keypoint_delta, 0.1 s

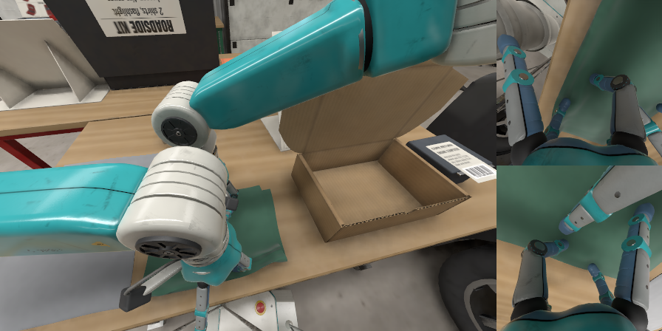R -80 333 195, 0 100 0, -99 0 13, 45, tips 0 -29 123, 90 0 114, 0 29 123, -96 0 109. L -52 333 66, 0 100 -1, -99 0 14, 45, tips 0 29 123, 94 0 111, 0 -29 123, -96 0 109. Base. Head 0 48. Camera 1146, 0 74 67, 100 0 0

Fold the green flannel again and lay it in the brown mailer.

R500501500496499500505499499t500502500i505500496m500498500r500500500 L500501500504499499495499501t500498500i503500497m500502500r501500500 B500500500
